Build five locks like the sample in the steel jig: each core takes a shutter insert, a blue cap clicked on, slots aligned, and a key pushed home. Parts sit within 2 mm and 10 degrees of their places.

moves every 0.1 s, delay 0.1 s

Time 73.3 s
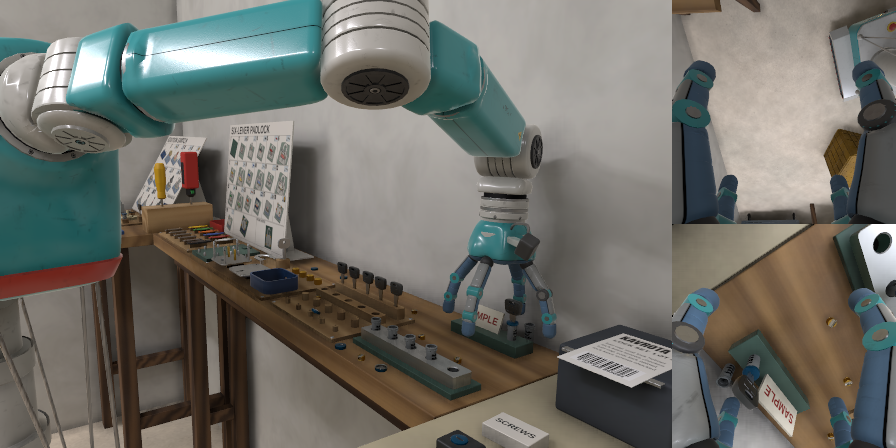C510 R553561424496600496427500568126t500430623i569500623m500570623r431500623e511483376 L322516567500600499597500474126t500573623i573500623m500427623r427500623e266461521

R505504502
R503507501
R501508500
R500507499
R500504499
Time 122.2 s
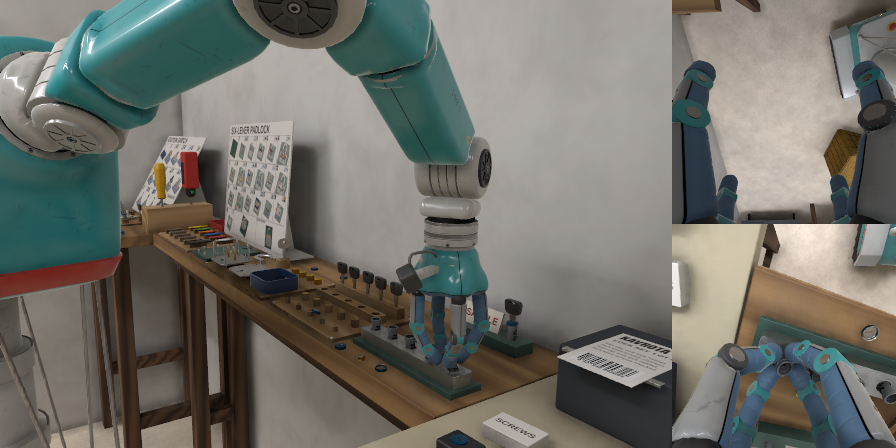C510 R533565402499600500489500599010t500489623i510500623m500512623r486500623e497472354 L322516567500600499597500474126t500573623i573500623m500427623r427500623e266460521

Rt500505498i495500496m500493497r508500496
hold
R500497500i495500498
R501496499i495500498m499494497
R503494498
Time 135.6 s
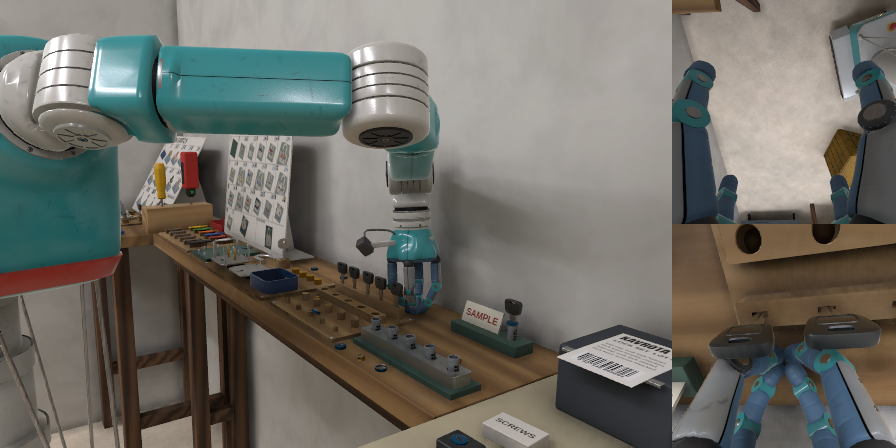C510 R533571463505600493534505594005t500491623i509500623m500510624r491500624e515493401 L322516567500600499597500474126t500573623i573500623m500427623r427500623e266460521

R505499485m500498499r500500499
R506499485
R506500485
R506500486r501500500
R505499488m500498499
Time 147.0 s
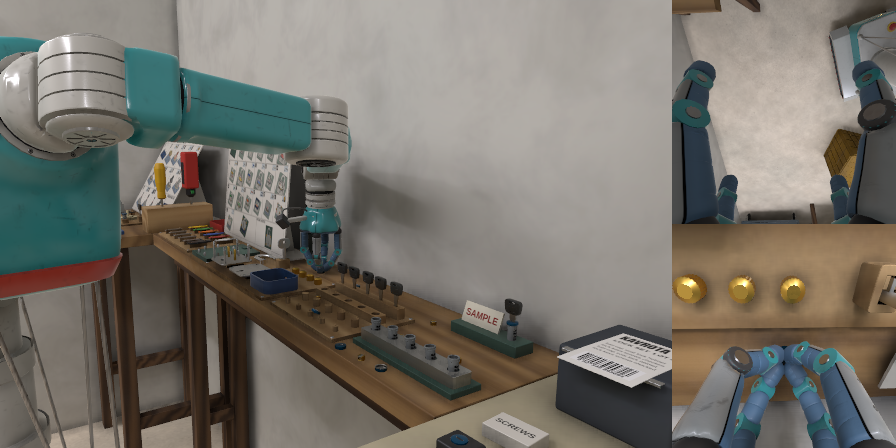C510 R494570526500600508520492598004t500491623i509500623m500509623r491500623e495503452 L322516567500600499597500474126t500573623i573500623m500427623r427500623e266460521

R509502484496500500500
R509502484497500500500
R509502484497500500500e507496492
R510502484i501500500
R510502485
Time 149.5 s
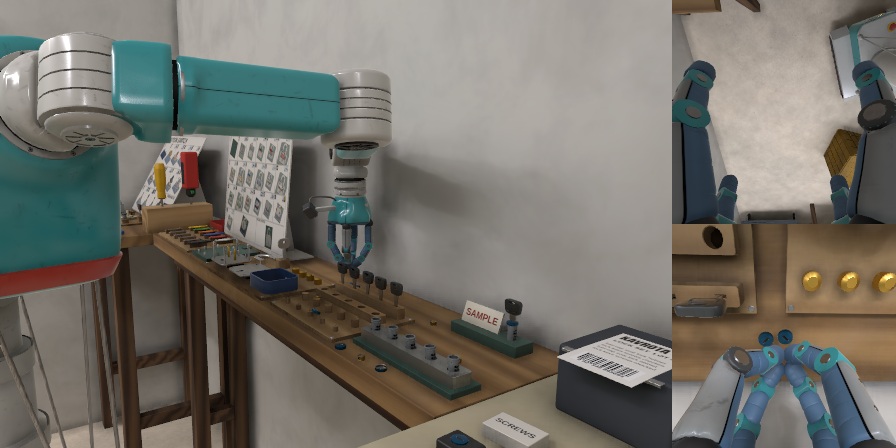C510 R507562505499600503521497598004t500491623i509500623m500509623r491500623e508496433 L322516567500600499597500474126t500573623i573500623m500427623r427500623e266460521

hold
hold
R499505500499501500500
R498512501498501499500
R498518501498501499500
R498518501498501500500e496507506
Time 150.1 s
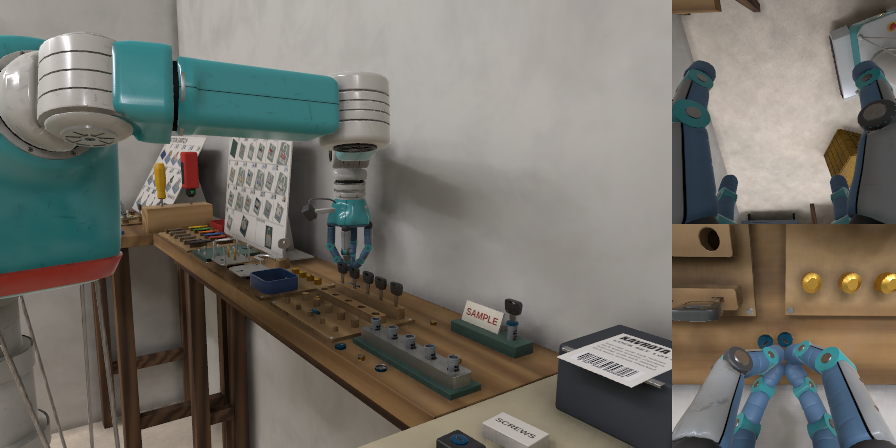C510 R507566506500600501522499598004t500491623i509500623m500509623r491500623e507498435 L322516567500600499597500474126t500573623i573500623m500427623r427500623e266460521

R498513500
R499506500
R500501499
R501501499
R503500499r499500501
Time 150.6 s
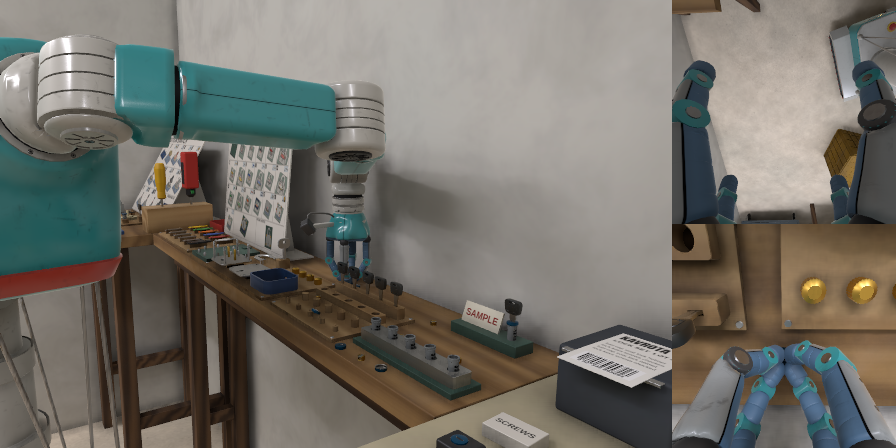C510 R506571506500600500522500597004t500491623i509500623m500509623r492500622e506500436 L322516567500600499597500474126t500573623i573500623m500427623r427500623e266460521

R504500499i499500500
hold
R502500499
Rr498500502
hold
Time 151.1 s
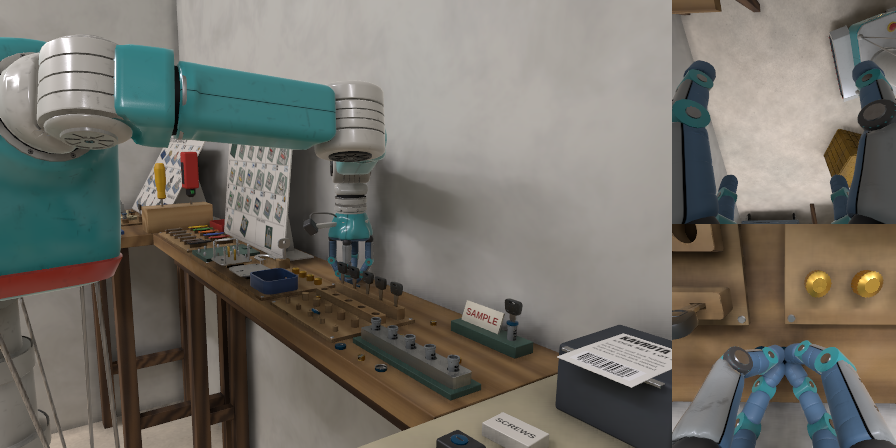C510 R508571506500600500522500597004t500491623i510500623m500509623r493500622e506500436 L322516567500600499597500474126t500573623i573500623m500427623r427500623e266460521

R501498499r497500502
R501494499
R500487499
R499479500r499500500
R499477500r501500499
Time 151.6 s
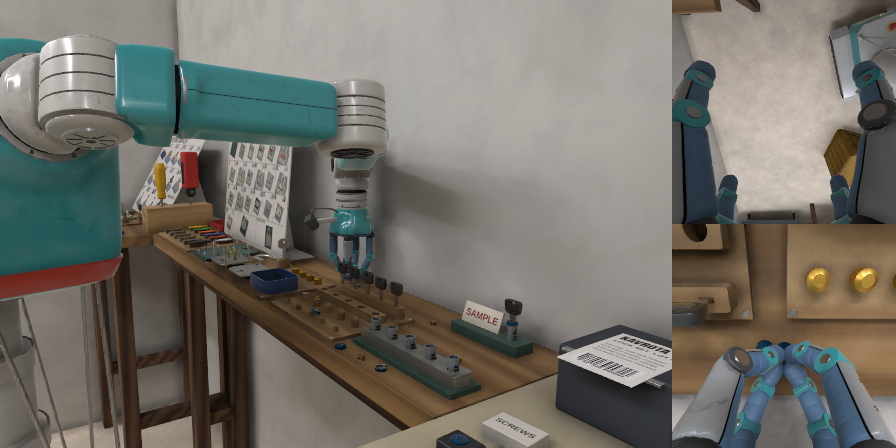C510 R508566506500600500522500597004t500491623i509500623m500509623r490500624e506498436 L322516567500600499597500474126t500573623i573500623m500427623r427500623e266461521

R500480499
R500488499
hold
R500498500
R500498500
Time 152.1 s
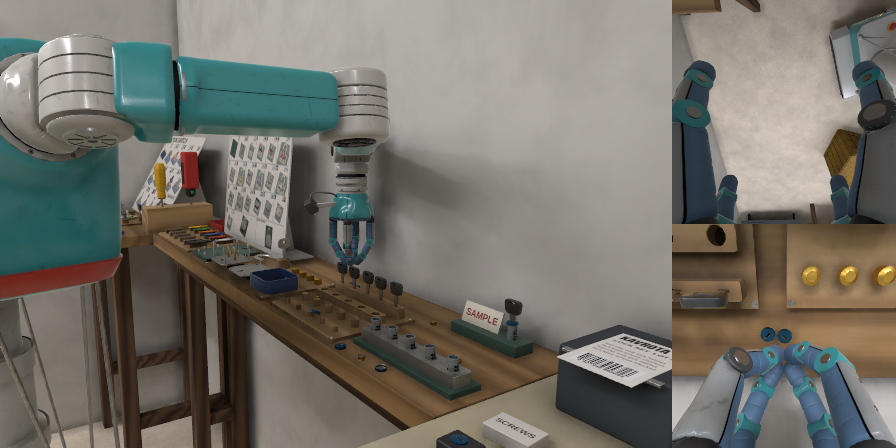C510 R508561506500600500522500597004t500491623i509500623m500509623r491500623e507495435 L322516567500600499597500474126t500573623i573500623m500427623r427500623e266460521

Rt500496500i504500500m500504500r496500500
R499495499t500487500i512500500m500512500r488500500
R499490499t500483500i520500500m500520500r480500500
R498481497499500499500t500474500i526500500m500526500r474500500
R496473492497500499500t500474500i527500500m500527500r473500500
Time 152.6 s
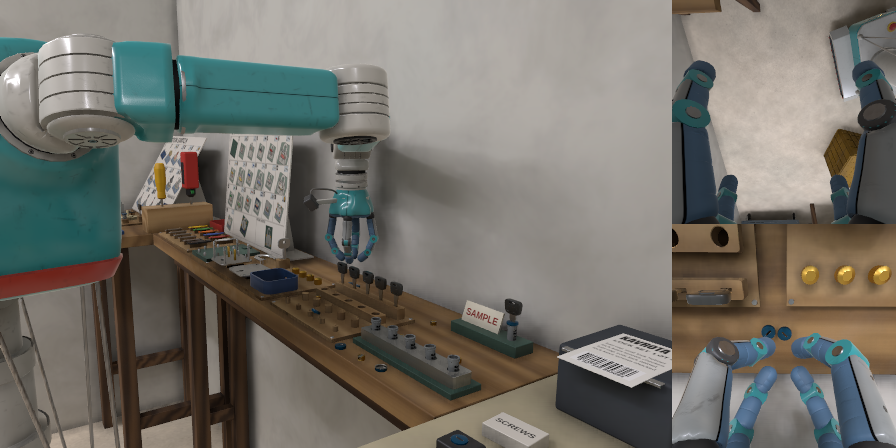C510 R508558505500600499522501598037t500475623i525500623m500525623r475500623e507493435 L322516567500600499597500474126t500573623i573500623m500427623r427500623e266460521

R490468480496500499500m500520500e506480485
R484468467496500500500e510476475
R480472458496500500500
R477476455495500500500
R476478454494500500500
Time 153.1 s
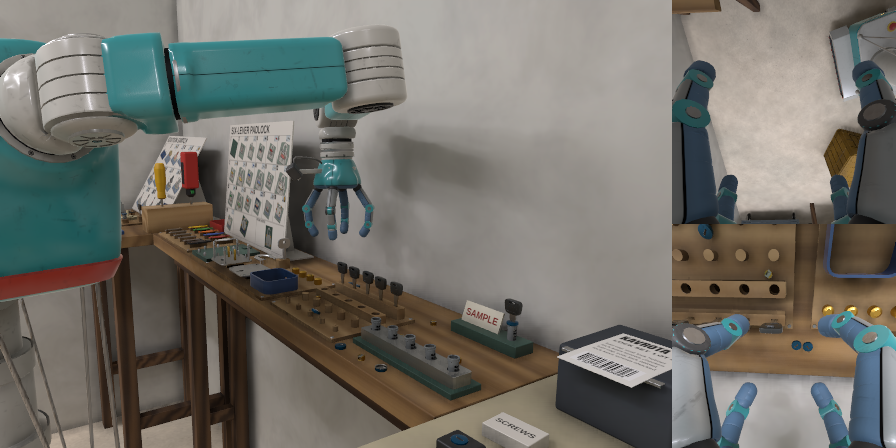C510 R499543488501600492522508597075t500455623i544500623m500544623r456500623e511483422 L322516567499600499597500474126t500573623i573500623m500427623r427500623e266461521

R478482455495500500500
R480500460495499500500
R483520467495499500500
R490537481495500500500e502513499
R497543493495500499500
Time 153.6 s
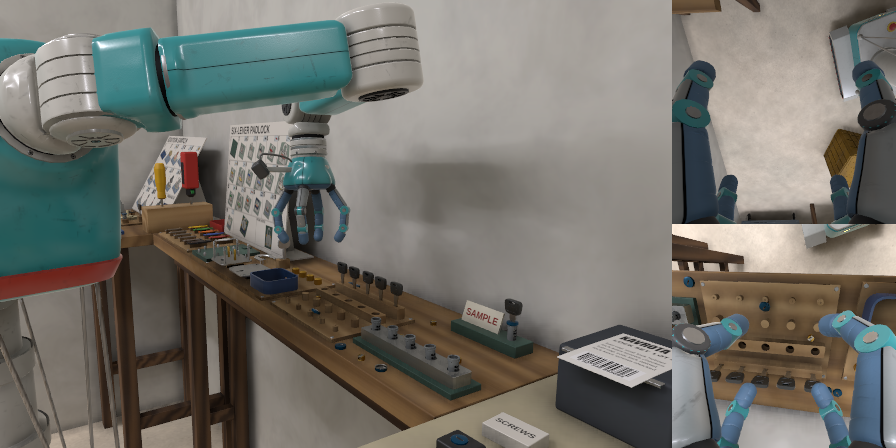C510 R490548469503598483521516596076t500455623i544500623m500544623r456500623e514483412 L322516567500600499597500474126t500573623i573500623m500427623r427500623e266460521

R499535499
R499521500498500500500
R500507500
hold
hold
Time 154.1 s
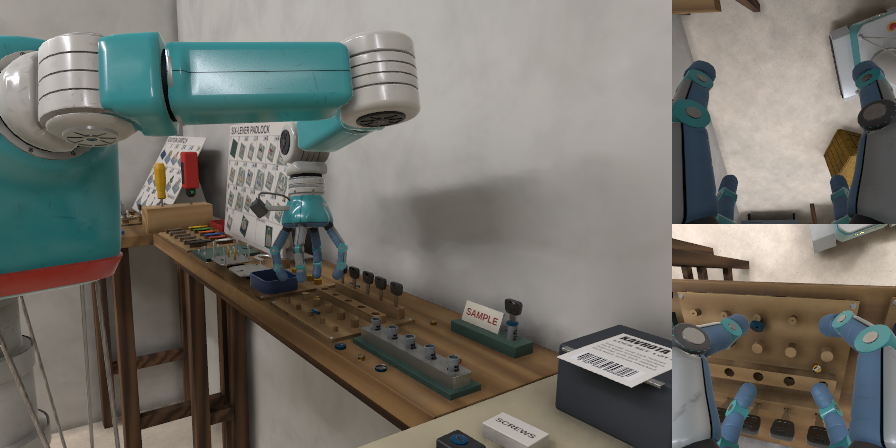C510 R490559469503598479521520596076t500455623i544500623m500544623r456500623e513488415 L322516567500600499597500474126t500573623i573500623m500427623r427500623e266460521

R500504500
R499511500
R499516499
R499516500
R499512500
R500506500
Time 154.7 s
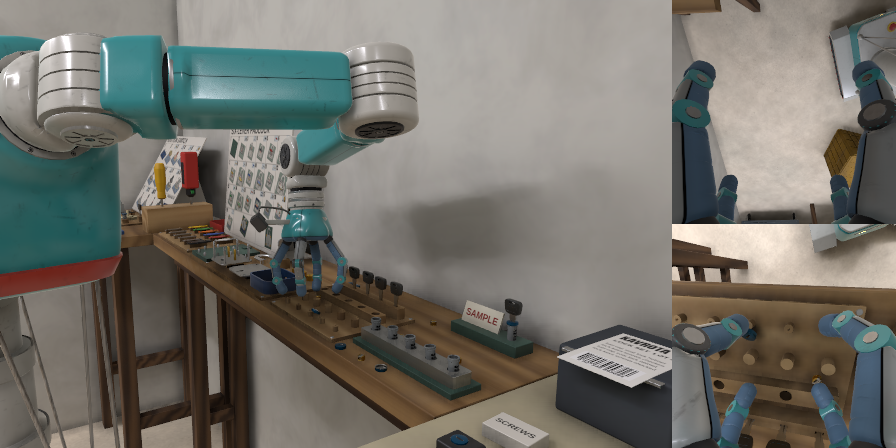C510 R490566469503598479522520596076t500455623i544500623m500544623r456500623e513493417 L322516567500600499597500474126t500573623i573500623m500427623r427500623e266460521

R500502499
R500501499500499500500
hold
hold
Rm500503501
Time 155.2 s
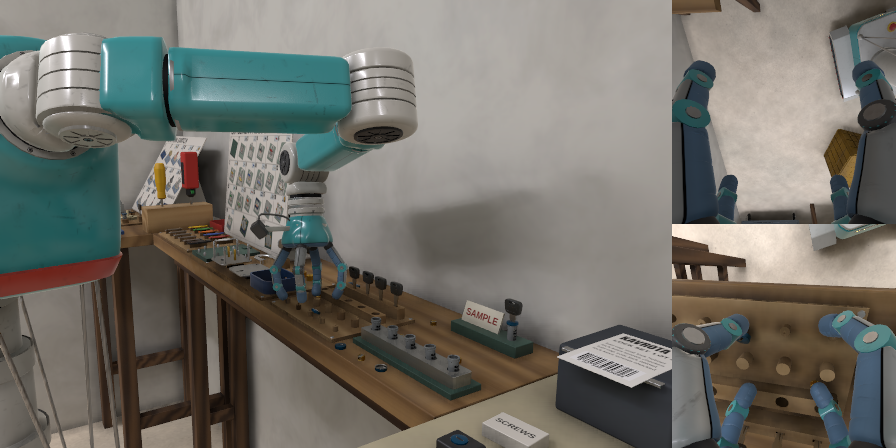C510 R490567469503598480521519596074t500455623i544500623m500543623r456500623e513493417 L322516567500600499597500474126t500573623i573500623m500427623r427500623e266460521

hold
hold
Rm500504501
hold
hold
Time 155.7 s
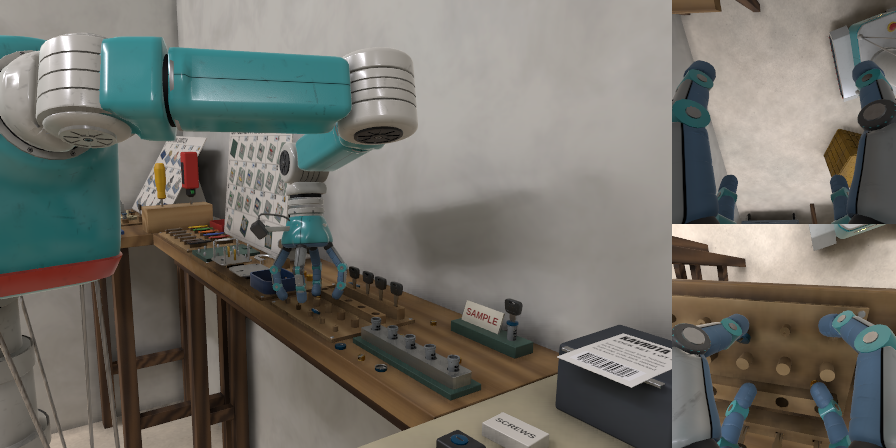C510 R490567469503598480521519596075t500455623i544500623m500543623r456500623e513493417 L322516567500600499597500474126t500573623i573500623m500427623r427500623e266460521

hold
Rm500504500
hold
Rm500505500
hold
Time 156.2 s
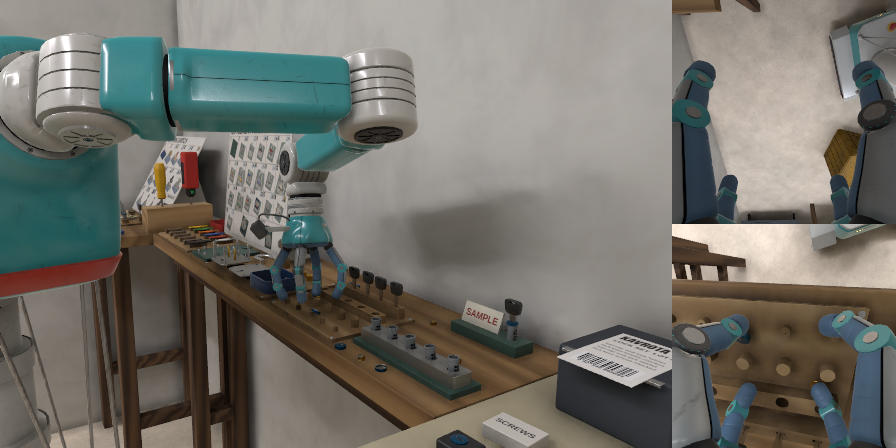C510 R490567469503598480521519596075t500455623i544500623m500544623r456500623e513493417 L322516567500600499597500474126t500573623i573500623m500427623r427500623e266460521

R499499499
R499500497
R499500495
R498500492
R498500491
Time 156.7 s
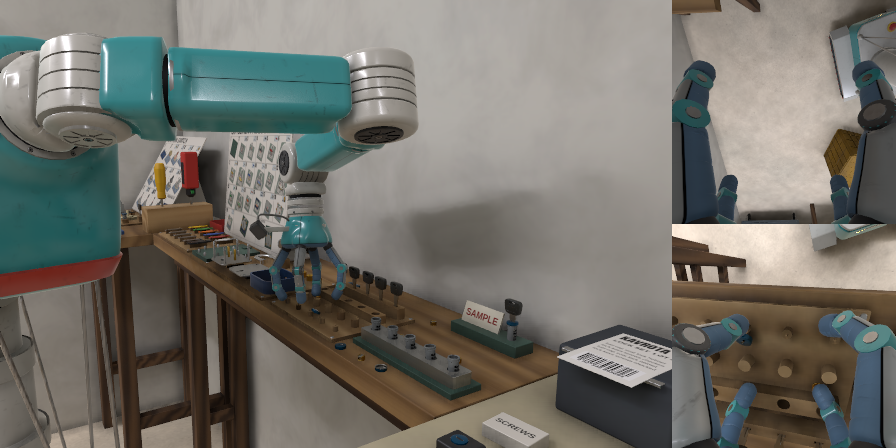C510 R490567468504598480521519596079t500455623i544500623m500548623r456500623e514493415 L322516567500600499597500474126t500573623i573500623m500427623r427500623e266460521

R498500491m500499501
R499500493m500496501
R499500496m500495501
R499500497m500493501
R499498497m500493501
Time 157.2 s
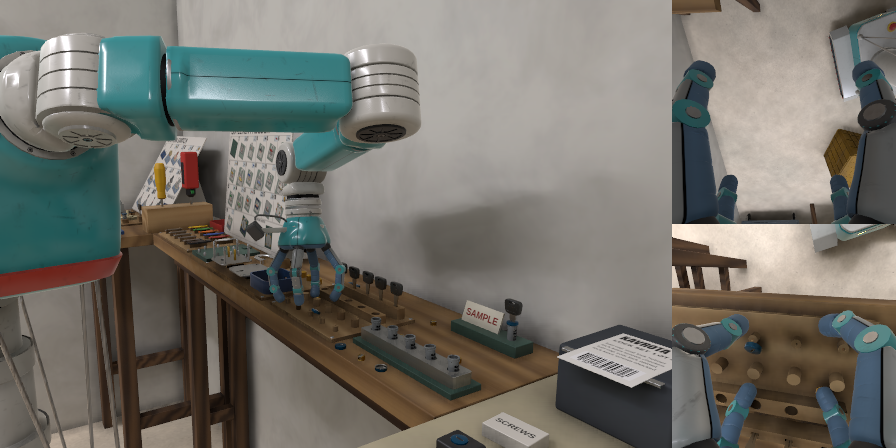C510 R489567466504598481521518596081t500455623i544500623m500550623r456500623e514492413 L322516567500600499597500474126t500573623i573500623m500427623r427500623e266460521

R500495498m500492500
R500492499
R500491500m500498499
Rm500501500
R500496499m500502500
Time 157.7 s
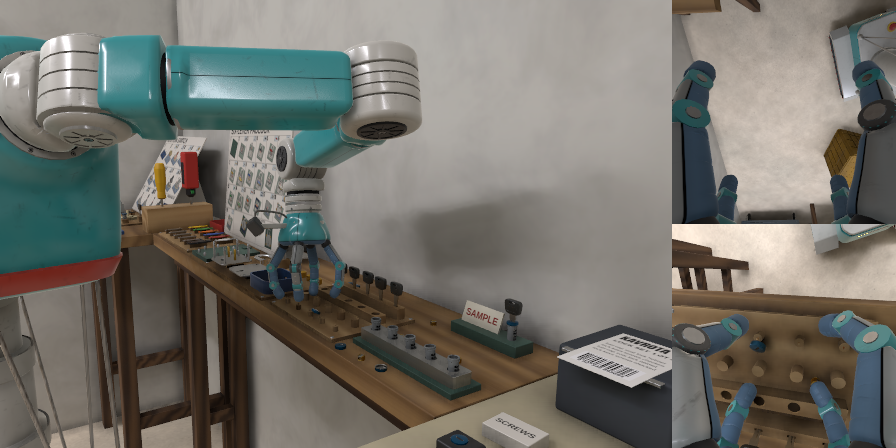C510 R489565465503598480521519596074t500455623i544500623m500542623r456500623e514491413 L322516567500600499597500474126t500573623i573500623m500427623r427500623e266460521

hold
hold
R502501500
R505503499
R504504499
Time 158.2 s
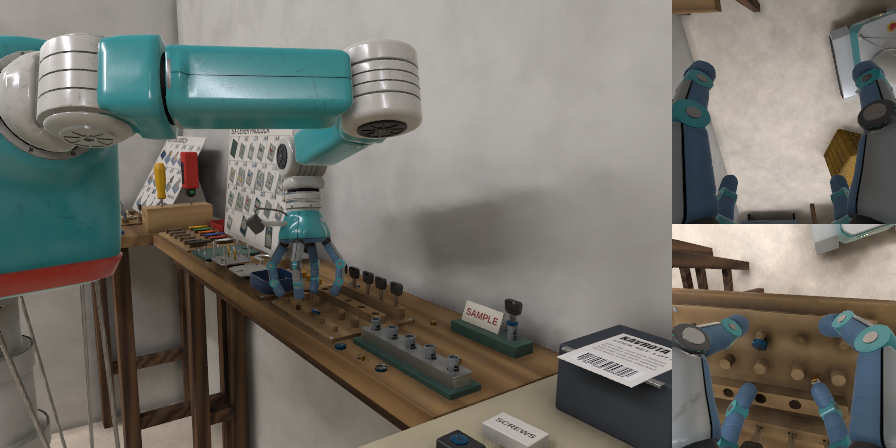C510 R490565465503598479521519596075t500455623i544500623m500544623r456500623e514491413 L322516567500600499597500474126t500573623i573500623m500427623r427500623e266460521

R502503499
R500502500
R500501500
Rm500501500
Rm500502500
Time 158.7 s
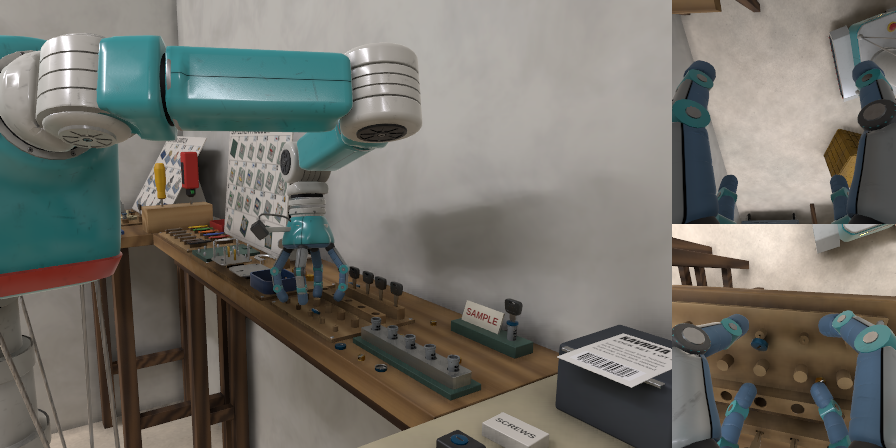C510 R491567465503598480521519596074t500455623i544500623m500543623r456500623e514492413 L322516567500600499597500474126t500573623i573500623m500427623r427500623e266460521

hold
hold
hold
R498499498m500502500
R496499497
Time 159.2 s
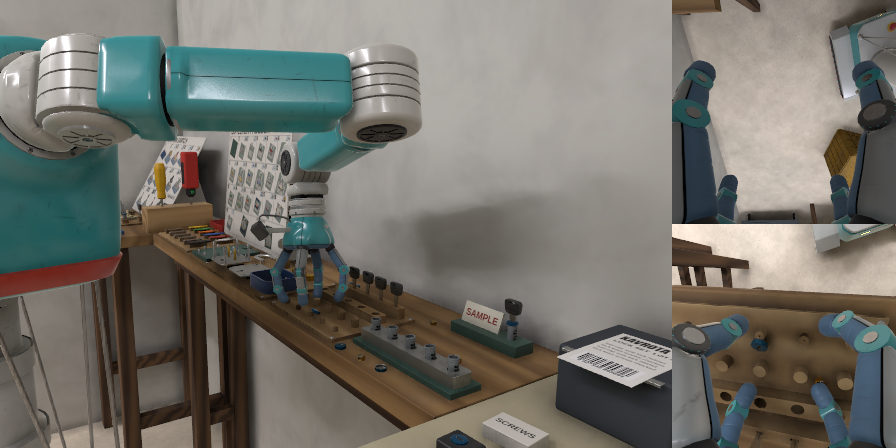C510 R491567465503598480521519596075t500455623i544500623m500544623r456500623e514492413 L322516567500600499597500474126t500573623i573500623m500427623r427500623e266460521

R493499494
R490499492
R488499491m500501501
R488499490
R488499490m500500501
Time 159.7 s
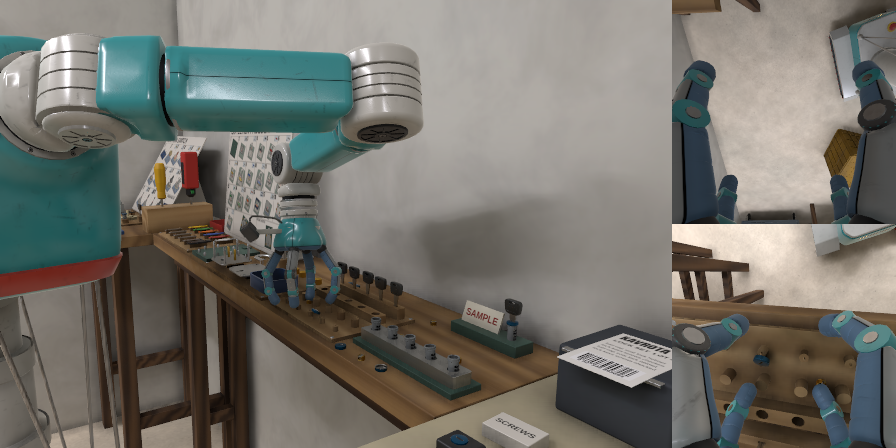C510 R486567461504598480521519596078t500455623i544500623m500547623r456500623e514492411 L322516567500600499597500474126t500573623i573500623m500427623r427500623e266460521

R488499490
R488499490m500498500
R489499491e501497498
R492499493m500498500
R495499496
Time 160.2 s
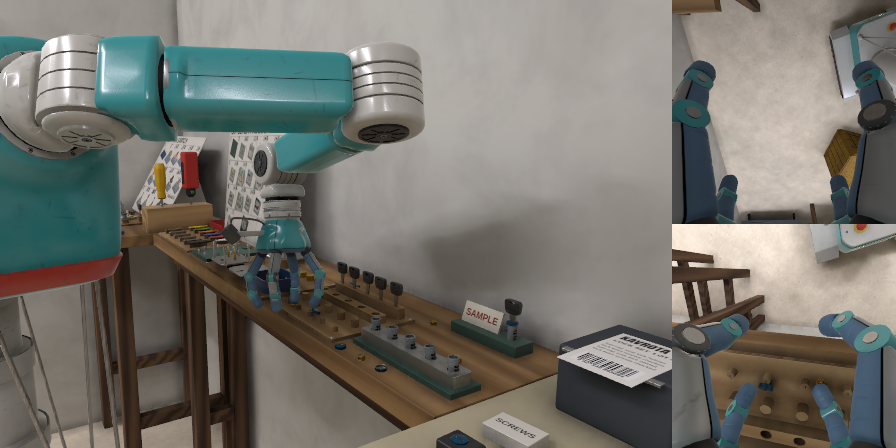C510 R480567457504598480521519596077t500455623i544500623m500546623r456500623e514492410 L322516567500600499597500474126t500573623i573500623m500427623r427500623e266460521

hold
Rm500499500
R500497499
R500494499
R500488500
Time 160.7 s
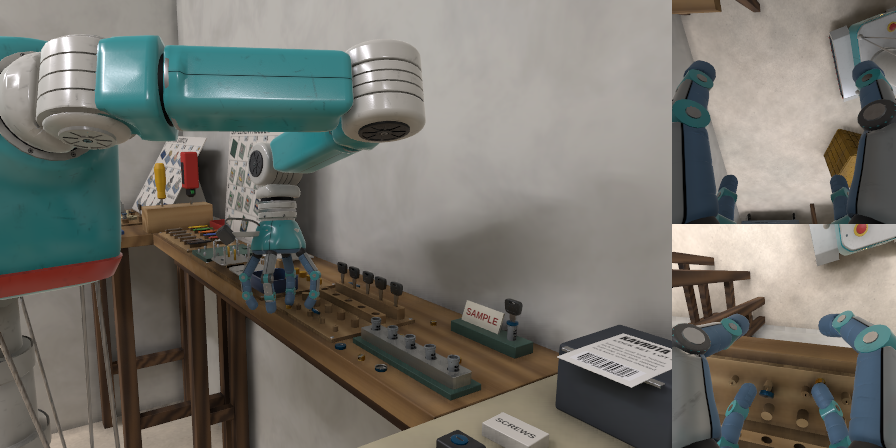C510 R480567456503598479521520596076t500455623i544500623m500545623r456500623e514491410 L322516567500600499597500474126t500573623i573500623m500427623r427500623e266460521

R500484501
R500484500
R500487499
R500492500
R499496500
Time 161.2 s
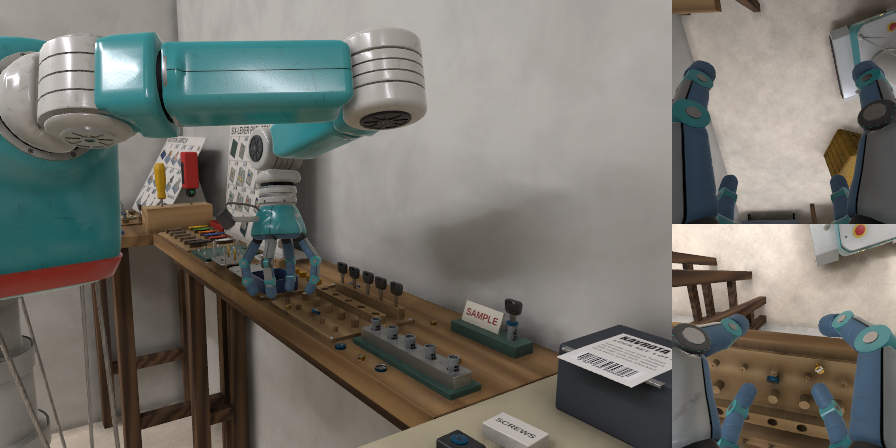C510 R480561456503598479521520596076t500455623i544500623m500544623r456500623e514488409 L322516567500600499597500474126t500573623i573500623m500427623r427500623e266460521

hold
hold
R505499498
R511501495
R518505490
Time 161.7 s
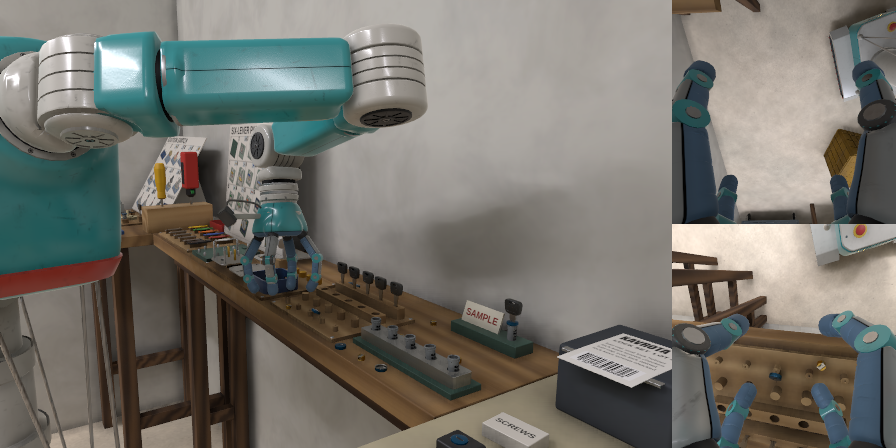C510 R482561455503598479521520596076t500455623i544500623m500544623r456500623e515488407 L322516567500600499597500474126t500573623i573500623m500427623r427500623e266460521

R522509487
R517513490500501501500
R507515496
R500511499500500500500
R499506500
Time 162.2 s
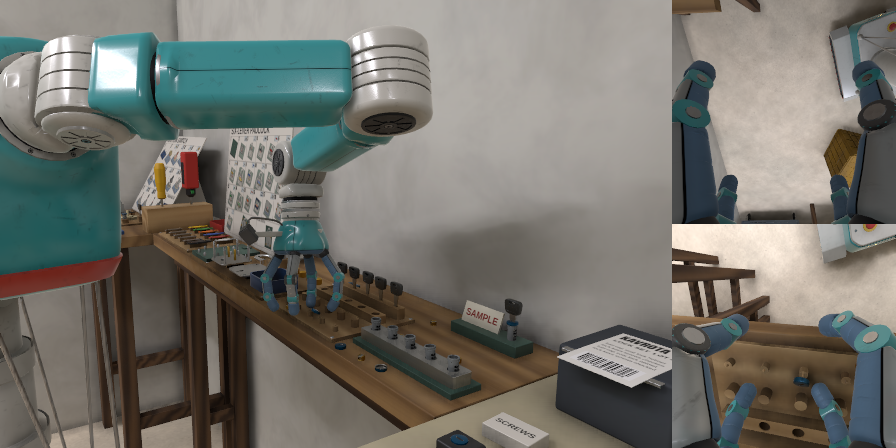C510 R488568452502598479521520596076t500455623i544500623m500544623r456500623e515490402 L322516567500600499597500474126t500573623i573500623m500427623r427500623e266460521

R501501498
R502499496
R503499495m500501500
R504499494
R505499493
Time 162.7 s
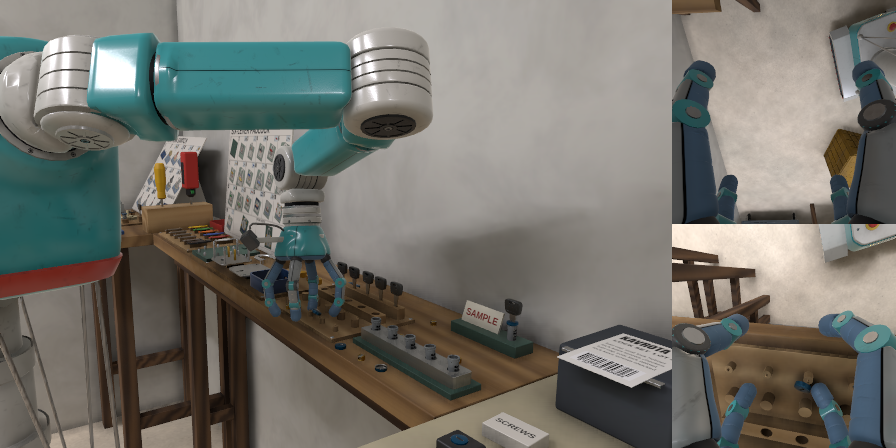C510 R490568450503598480521519596076t500455623i544500623m500545623r456500623e515490400 L322516567500600499597500474126t500573623i573500623m500427623r427500623e266460521

R505499493
R504499494
R503499494
hold
hold
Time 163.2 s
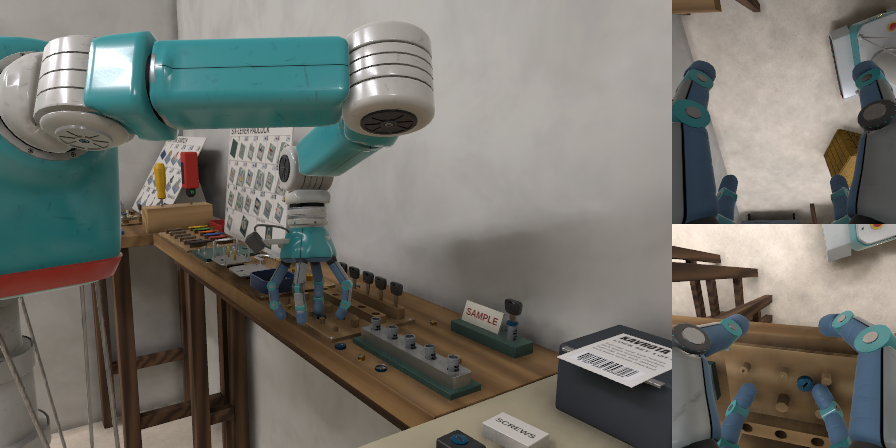C510 R491568447503598480521519596076t500455623i544500623m500545623r456500623e515490396 L322516567500600499597500474126t500573623i573500623m500427623r427500623e266460521

R500496500
R500492500
R501487499m500499500
R501484497
R502486495
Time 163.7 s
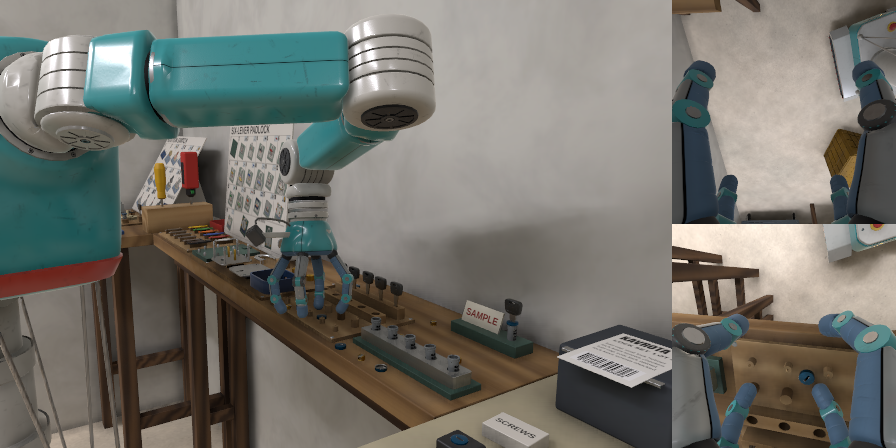C510 R492564447503598480521519596076t500455623i544500623m500545623r456500623e515487395 L322516567500600499597500474126t500573623i573500623m500427623r427500623e266460521

R502489495
R502493497
hold
hold
hold
R500503498
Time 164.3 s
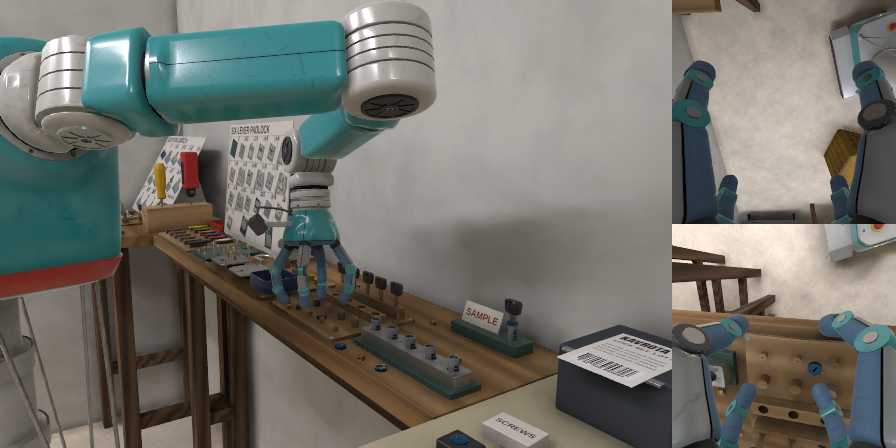C510 R493562446503598480521519596076t500455623i544500623m500545623r456500623e514486393 L322516567500600499597500474126t500573623i573500623m500427623r427500623e266460521

R500508496
R500512496e500503502
R499513496
R500509497
R500505498
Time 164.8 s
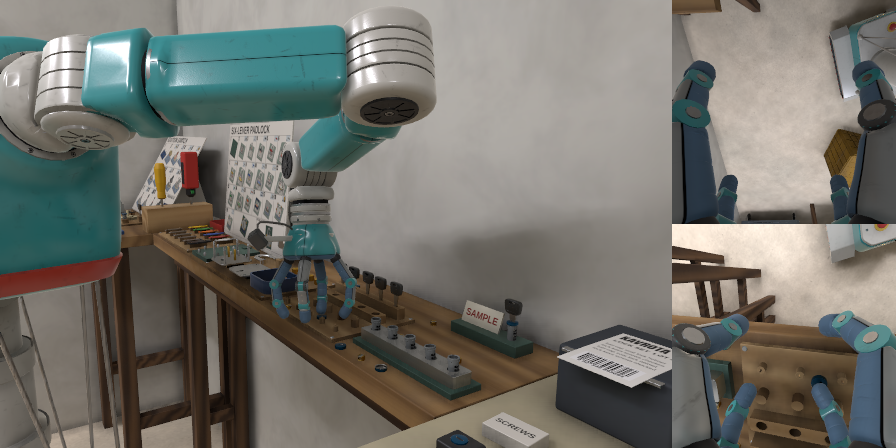C510 R493567444503598480521519596075t500455623i544500623m500544623r456500623e515487393 L322516567500600499597500474126t500573623i573500623m500427623r427500623e266460521

hold
R500502498m500501501
Rm500502501
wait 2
R499501500m500503502
R499501503498502500500
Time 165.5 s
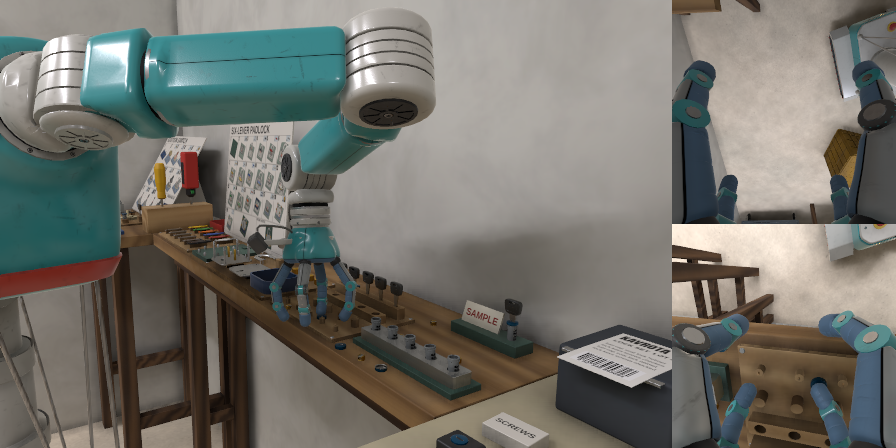C510 R493568445503598481521518596074t500455623i544500623m500543622r456500623e515488393 L322516567500600499597500474126t500573623i573500623m500427623r427500623e266460521

R497501507499504500500m500504502
R495501511499505500500m500506502
R492501513499506500500m500509502
R490501513499506500500m500511502
R487501510499506501500m500513501
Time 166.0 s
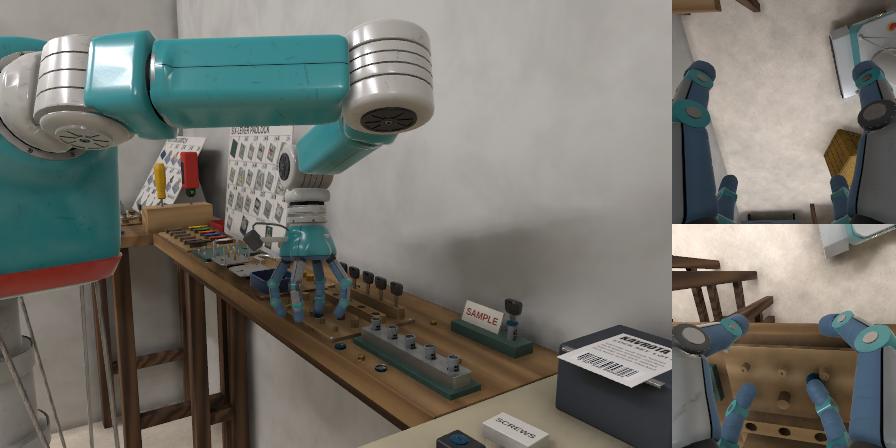C510 R490568450502598480531519593069t500455623i544500623m500538623r456500623e515489399 L322516567500600499597500474126t500573623i573500623m500427623r427500623e266460521

R486501508499506501500m500515501
R489502505499504501500m500514501
R492501502499502501500
Rm500503500
R498500500m500501500
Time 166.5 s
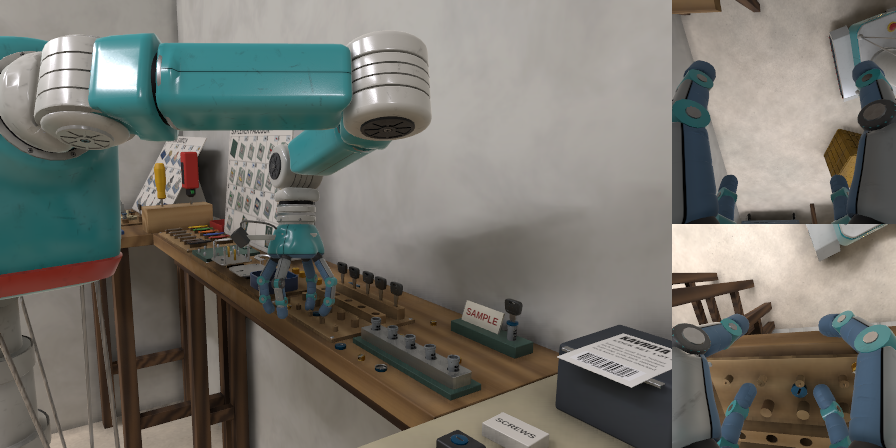C510 R486568452500598480537519591079t500455623i544500623m500548624r456500623e515491402 L322516567500600499597500474126t500573623i573500623m500427623r427500623e266460521

R499498500m500500499
R499495500m500500499
R500489500500500500500m500499500
R500483500m500497500
R500482499
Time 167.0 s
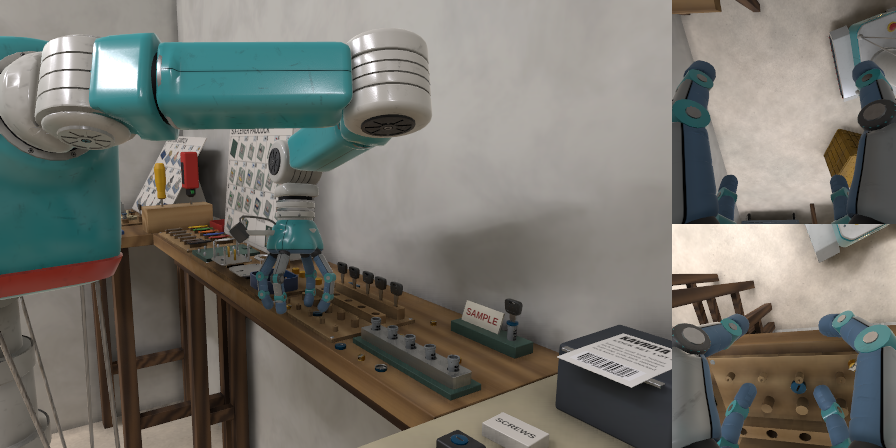C510 R485564452500598479537519591078t500455623i544500623m500547623r456500623e515489402 L322516567500600499597500474126t500573623i573500623m500427623r427500623e266460521

R500485499
R500491500
hold
hold
hold
R499499502501500501500
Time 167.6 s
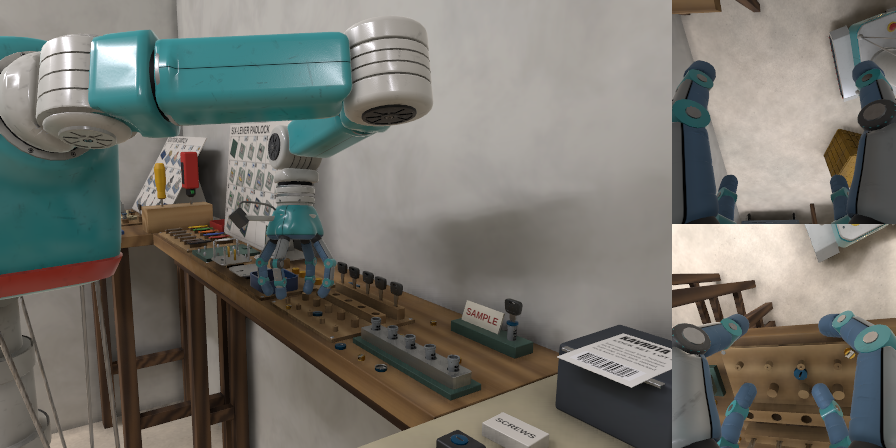C510 R485561452500598479537519591076t500455623i544500623m500545623r456500623e515487401 L322516567500600499597500474126t500573623i573500623m500427623r427500623e266460521

R498500504503499502500
R498501506507496505500
R498501507510494507500
R498500507512493507500
R498500508513493507500
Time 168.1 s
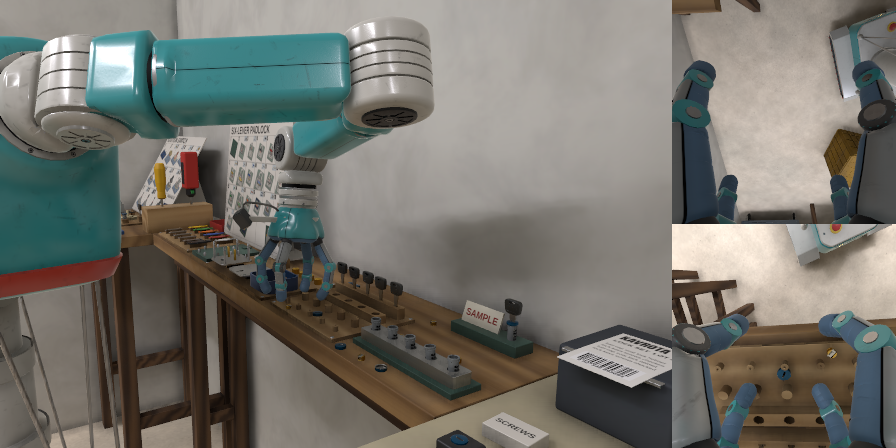C510 R484562456492599492528510595076t500455623i544500623m500545623r456500623e515488397 L322516567500600499597500474126t500573623i573500623m500427623r427500623e266460521

R498501508513493508500
R498501507513494507500
R498501505510495505500
R499500503506497503500
R500499502503499502500
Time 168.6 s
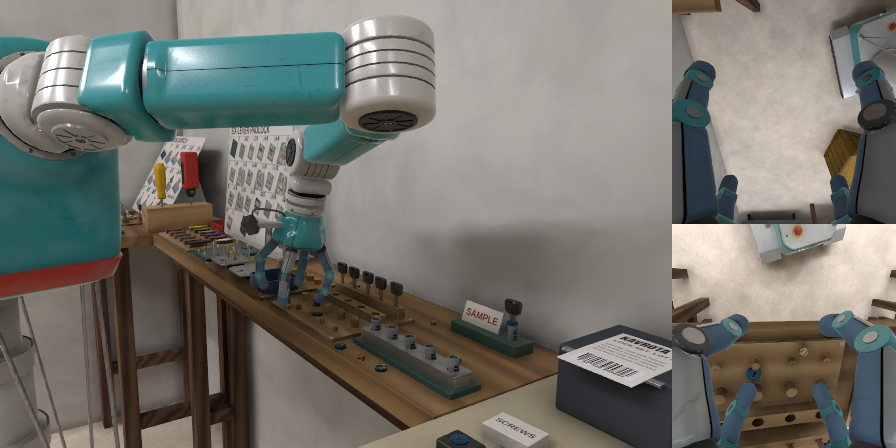C510 R483563460481598511518493598076t500455623i544500623m500545623r456500623e514489389 L322516567500600499597500474126t500573623i573500623m500427623r427500623e266460521

hold
hold
R499498499
R499499499
R499502500
R499505500500499499500
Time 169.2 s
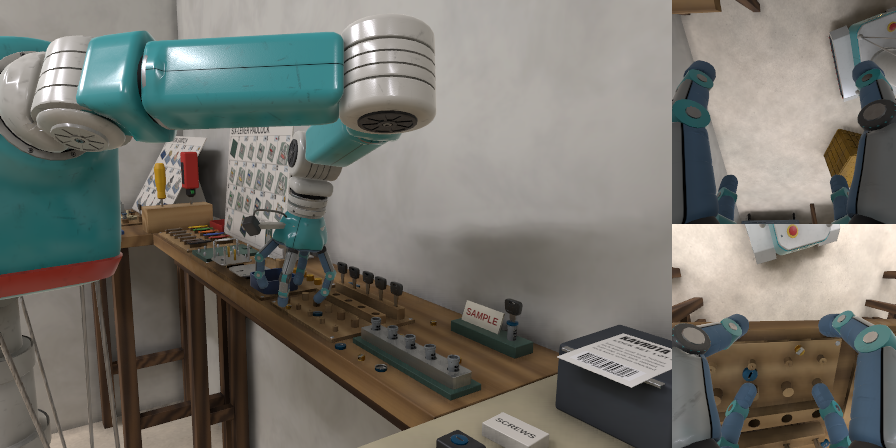C510 R483563460480597511518492598076t500455623i544500623m500545623r456500623e514490389 L322516567500600499597500474126t500573623i573500623m500427623r427500623e266460521

R499507500
R499507500500500500500
R500505500e500501503
R500503500e500500503
R500501500e500500502
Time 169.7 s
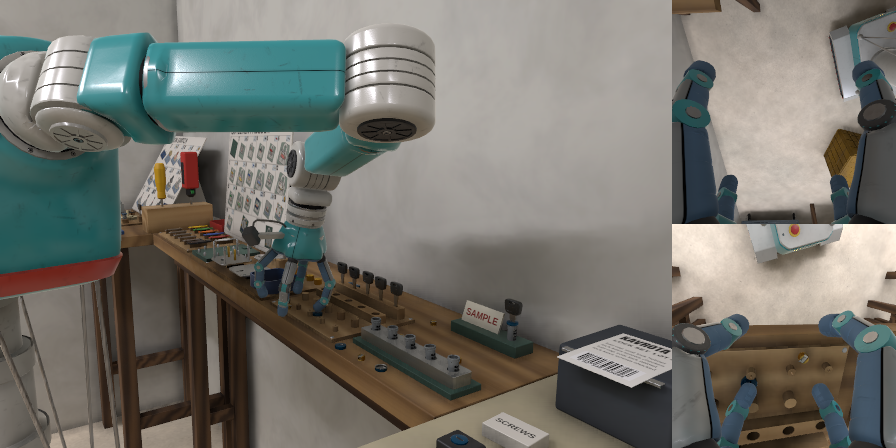C510 R483567461481598511518492598076t500455623i544500623m500545623r456500623e514491390 L322516567500600499597500474126t500573623i573500623m500427623r427500623e266459521

R499501499
hold
hold
R499500500500501501500r499500501
R499500502500503501500
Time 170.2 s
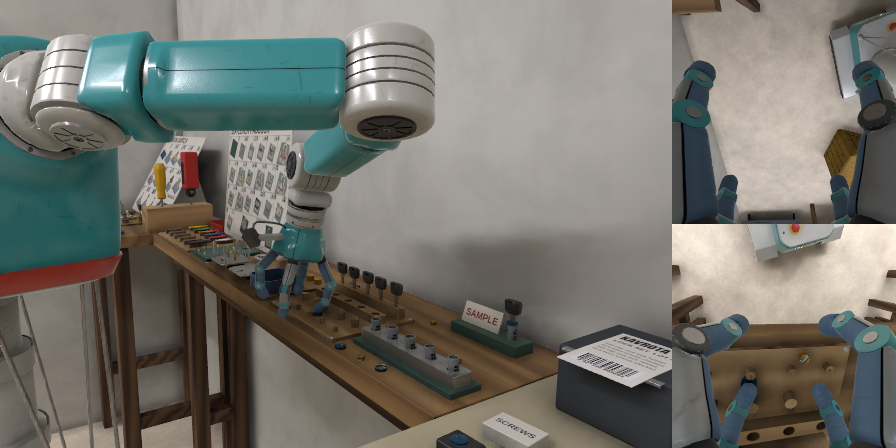C510 R483567461482598511518492598076t500455623i544500623m500545623r456500623e514491391 L322516567500600499597500474126t500573623i573500623m500427623r427500623e266460521

R498500505500505501500
R497500508500507501500r499500501
R495500509500509501500
R494500508501510501500
R492500506501509501500r499500501
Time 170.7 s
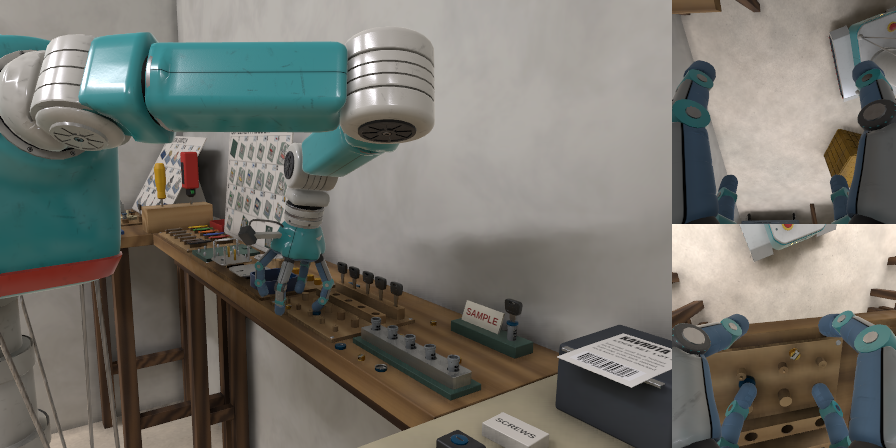C510 R482567464483598513530492595076t500455623i544500623m500545623r455500623e515492393 L322516567500600499597500474126t500573623i573500623m500427623r427500623e266460521

R493500504500508501500
R494500503500506501500
R496501501500504501500
R497501500
Rr503500500
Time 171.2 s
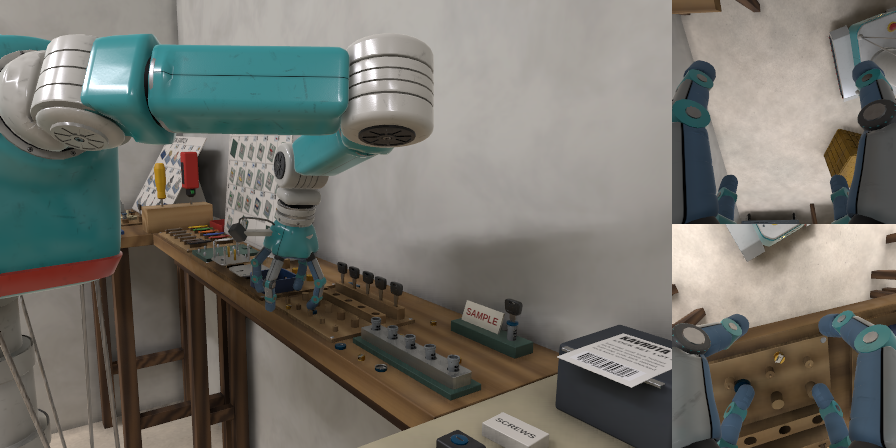C510 R480567466485598515540492591076t500455623i544500623m500545623r452500623e515493395 L322516567500600499597500474126t500573623i573500623m500427623r427500623e266460521

R498499499r503500500
R498496499r504500500
R498489499
R499482500
R500482500r500500499
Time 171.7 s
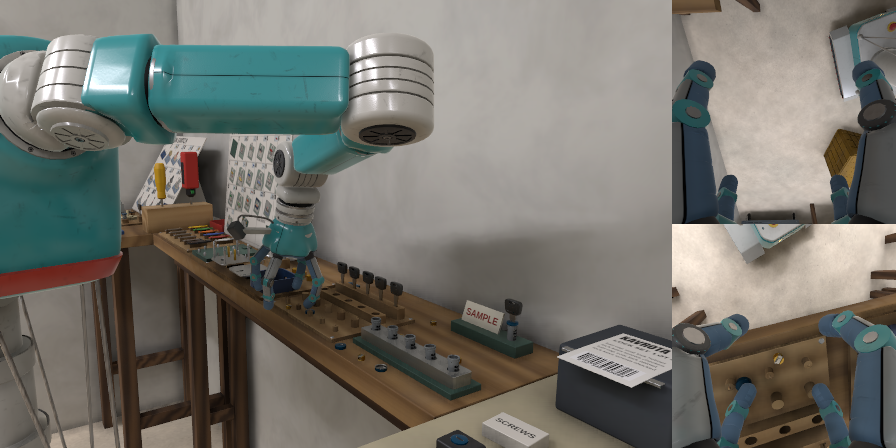C510 R479564466484598515540492591076t500455623i544500623m500545623r456500623e515491394 L322516567500600499597500474126t500573623i573500623m500427623r427500623e266460521

R500486500r499500500
R500492500
R500496500
hold
hold
R501503498500501500500
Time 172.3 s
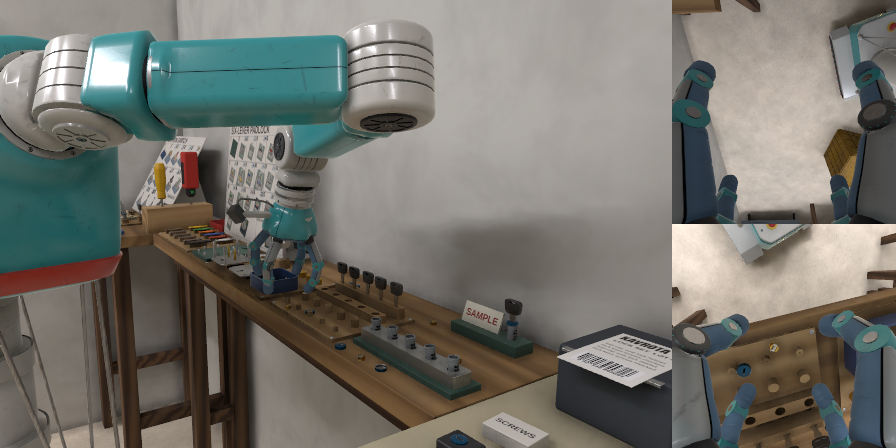C510 R480560466484597515540492591076t500455623i544500623m500545623r455500623e515489394 L322516567500600499597500474126t500573623i573500623m500427623r427500623e266460521

R503507497
R503511497
R501512498
R499510499
R499506500
